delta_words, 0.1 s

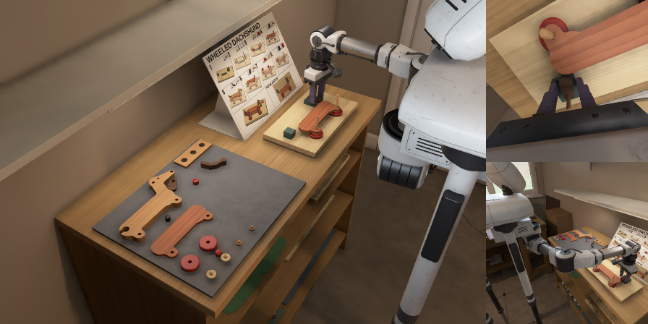R 246 899 1430, 0 100 0, -68 0 -73, 36. Base. Camera 956, -1 64 77, 100 1 0

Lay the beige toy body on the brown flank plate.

R up 15 away 1 B500500500
